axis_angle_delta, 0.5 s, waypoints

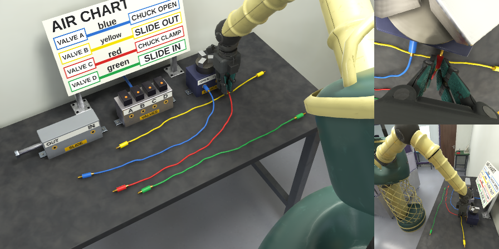R 755 -599 57, 0 0 -100, -29 -96 0, 12. Base. Camera 60 306 1131, 46 -47 -75, -73 -69 -2

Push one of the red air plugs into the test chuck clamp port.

position: 0.9 -0.3 0.1; rotation: -0.77 -0.06 0.64 0.1; gripper: 0.6
base: 0.0 0.0 0.0
